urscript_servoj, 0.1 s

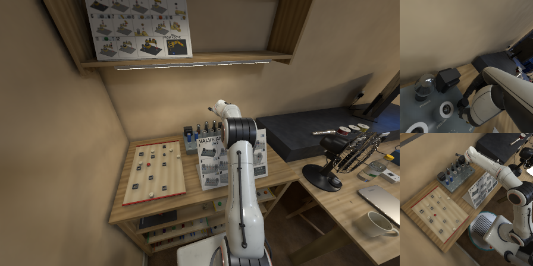R joints 17 43 69 -53 58 54, 773 -303 916, 0 0 -100, 40 -92 0, 14, tips 21 41 176, 22 89 178, 10 63 99, -14 59 88, -30 58 79. Torso joints 465. Base. Camera 26 132 1545, 77 -21 -61, -27 -96 0
servoj([0.2887, 0.7424, 1.1967, -0.9183, 1.0057, 0.9508])
rq_move(229)
set_thumb([0.021, 0.041, 0.176])
set_index([0.022, 0.089, 0.178])
set_middle([0.010, 0.063, 0.099])
set_ring([-0.014, 0.059, 0.088])
set_little([-0.030, 0.058, 0.079])
set_torso([0.465])
set_base([0.000, 0.000, 0.0000])

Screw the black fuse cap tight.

servoj([0.2887, 0.7433, 1.1953, -0.9180, 1.0079, 0.9494])
rq_move(226)
set_thumb([0.011, 0.041, 0.176])
set_index([0.031, 0.090, 0.178])
set_middle([0.009, 0.063, 0.098])
set_ring([-0.014, 0.059, 0.087])
